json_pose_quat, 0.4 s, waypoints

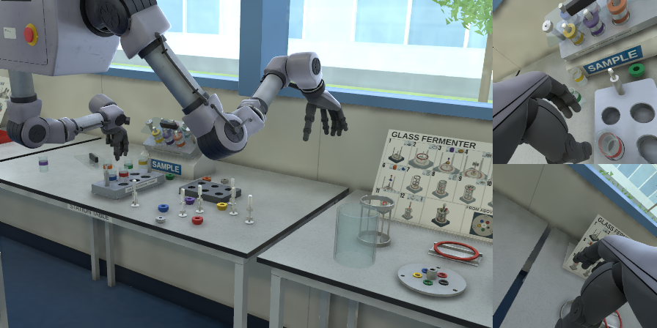R 550 -420 1104, 0 0 -100, 100 -9 0, 96, tips 15 -12 123, 26 105 124, 5 106 125, -16 106 122, -40 102 103. L 474 354 917, 2 -1 -100, -85 -53 -1, 45, tips 15 -17 124, 23 -77 126, 5 -77 125, -11 -40 66, -27 -38 60. Base. Camera -751 -1150 1425, 77 58 -27, 61 -79 3
{"right": {"position": [0.550, -0.420, 1.104], "rotation": [0.001, -0.737, -0.675, 0.000], "gripper": 0.096, "thumb": [0.015, -0.012, 0.123], "index": [0.026, 0.105, 0.124], "middle": [0.005, 0.106, 0.125], "ring": [-0.016, 0.106, 0.122], "little": [-0.040, 0.102, 0.103]}, "left": {"position": [0.474, 0.354, 0.917], "rotation": [0.000, -0.874, 0.486, -0.011], "gripper": 0.045, "thumb": [0.015, -0.017, 0.124], "index": [0.023, -0.077, 0.126], "middle": [0.005, -0.077, 0.125], "ring": [-0.011, -0.040, 0.066], "little": [-0.027, -0.038, 0.060]}, "base": [0.000, 0.000, 0.000]}

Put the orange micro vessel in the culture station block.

{"right": {"position": [0.550, -0.419, 1.103]}, "left": {"position": [0.514, 0.477, 0.888], "rotation": [0.000, -0.762, 0.647, -0.002], "gripper": 0.046, "index": [0.023, -0.076, 0.126], "middle": [0.005, -0.078, 0.125], "little": [-0.027, -0.038, 0.059]}}
